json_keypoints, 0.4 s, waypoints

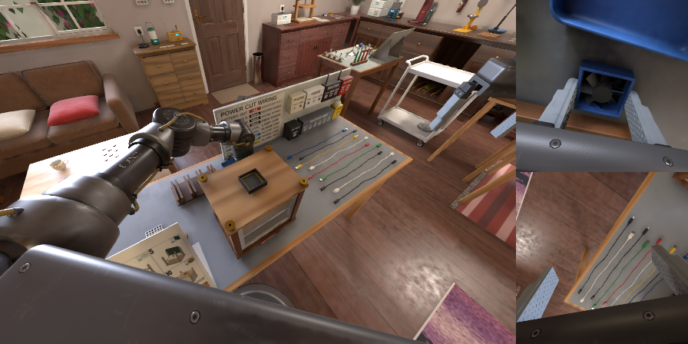R 520 -360 1232, 0 0 -100, 0 100 0, 110. L 591 164 784, -9 -9 -99, 74 -68 -1, 55. Base. Head 12 50. Camera 125 16 1453, 63 13 -77, 21 -98 0
{"right": {"points": [520.4, -360.5, 1352.3, 520.3, -425.5, 1232.3, 520.3, -295.5, 1232.3]}, "left": {"points": [601.2, 173.9, 902.7, 618.3, 138.4, 783.4, 563.2, 188.8, 783.8]}, "base": [0.0, 0.0, 0.000], "head": [0.207, 0.874]}

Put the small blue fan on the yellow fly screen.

{"right": {"points": [520.5, -360.8, 1352.2, 520.3, -425.7, 1232.2, 520.4, -295.7, 1232.2]}, "left": {"points": [614.5, 197.6, 1044.2, 623.0, 165.7, 924.6, 576.9, 208.8, 926.5]}}
